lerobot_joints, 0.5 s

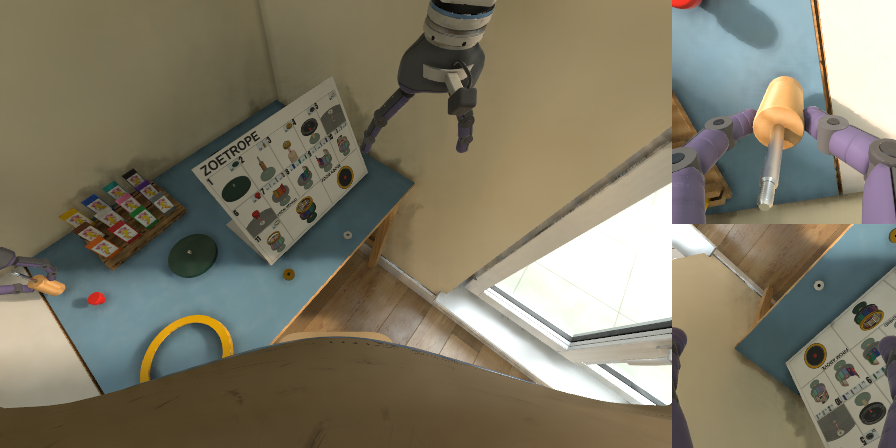R joints 123 8 -103 87 -84 32 77, 392 -118 1103, 0 0 -100, 0 100 0, 126, tips 0 -74 146, 0 74 147. L joints 74 69 -117 45 -52 24 25, 275 684 798, 0 0 -100, -63 78 0, 24, tips 0 18 145, 0 -23 146. Torso joints 536. Base. Camera 87 3 1389, 50 0 -86, 0 -100 0
{"right_j1.pos": 123.4, "right_j2.pos": 8.5, "right_j3.pos": -103.0, "right_j4.pos": 87.5, "right_j5.pos": -84.0, "right_j6.pos": 32.5, "right_j7.pos": 77.0, "right_grip.pos": 100, "right_thumb_x.pos": 0.0, "right_thumb_y.pos": -74.4, "right_thumb_z.pos": 146.1, "right_index_x.pos": 0.0, "right_index_y.pos": 73.6, "right_index_z.pos": 146.7, "left_j1.pos": 73.7, "left_j2.pos": 68.7, "left_j3.pos": -117.1, "left_j4.pos": 44.9, "left_j5.pos": -52.1, "left_j6.pos": 23.8, "left_j7.pos": 24.8, "left_grip.pos": 19, "left_thumb_x.pos": 0.0, "left_thumb_y.pos": 18.4, "left_thumb_z.pos": 145.3, "left_index_x.pos": 0.0, "left_index_y.pos": -22.5, "left_index_z.pos": 146.3, "t1.pos": 536.2, "forward.pos": 0.0, "left.pos": 0.0, "turn_left.pos": 0.0}

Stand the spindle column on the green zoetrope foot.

{"right_j1.pos": 123.3, "right_j2.pos": 8.5, "right_j3.pos": -103.1, "right_j4.pos": 87.4, "right_j5.pos": -83.9, "right_j6.pos": 32.4, "right_j7.pos": 76.9, "right_grip.pos": 100, "right_thumb_x.pos": 0.0, "right_thumb_y.pos": -74.4, "right_thumb_z.pos": 146.1, "right_index_x.pos": 0.0, "right_index_y.pos": 73.6, "right_index_z.pos": 146.8, "left_j1.pos": 89.2, "left_j2.pos": 76.8, "left_j3.pos": -110.9, "left_j4.pos": 77.5, "left_j5.pos": -67.9, "left_j6.pos": 4.5, "left_j7.pos": 56.4, "left_grip.pos": 8, "left_thumb_x.pos": 0.0, "left_thumb_y.pos": -13.5, "left_thumb_z.pos": 127.0, "left_index_x.pos": 0.0, "left_index_y.pos": 25.4, "left_index_z.pos": 115.6, "t1.pos": 536.8, "forward.pos": 0.0, "left.pos": 0.0, "turn_left.pos": 0.0}
